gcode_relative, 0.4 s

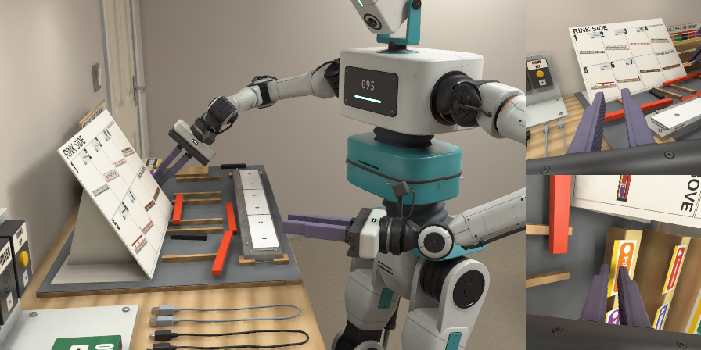R 550 -383 67, 65 -26 -71, 67 -26 70, 13. L 465 213 130, 70 -72 0, -72 -70 0, 24. Base. Camera 972 1128 531, -42 -86 -28, -90 44 -1

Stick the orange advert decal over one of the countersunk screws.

T1 G91 G1 X10.5 Y-3.4 Z2.5 A-0.1 B0.2 C0.0 S13.2
